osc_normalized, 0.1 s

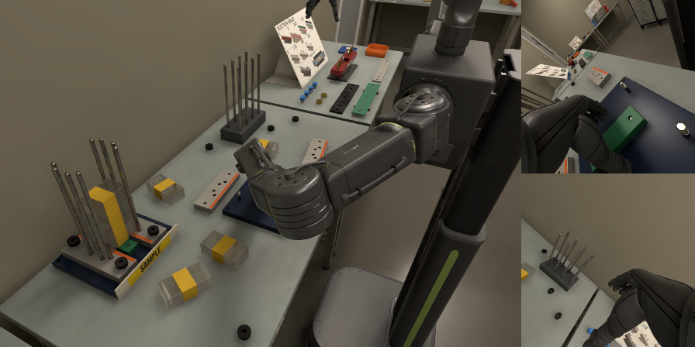R 435 -322 396, 0 0 -100, 100 0 0, 81, tips 13 -10 103, 18 89 104, 3 89 105, -11 90 102, -24 88 86. L 392 171 40, 4 -1 -100, 9 100 -1, 72, tips 13 3 104, 18 -82 106, 4 -81 105, -10 -82 102, -23 -81 89. Base. Camera 103 882 691, 33 -72 -61, -91 -42 1

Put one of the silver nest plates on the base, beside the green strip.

[0.000, 0.000, 0.000, 0.000, 0.000, 0.000, -1.00, 0.000, 0.000, 0.000, 0.000, 0.000, 0.000, 0.000, 0.000, 0.000, 0.000, 0.000, 0.000, 0.000, 0.000, 0.000, 0.000, -0.001, 0.050, 0.000, 0.000, 0.000, -0.79, 0.000, 0.000, 0.000, 0.000, 0.000, 0.000, 0.000, 0.000, 0.000, 0.000, 0.000, 0.000, 0.000, 0.000, 0.000, 0.000, 0.000, 0.000]
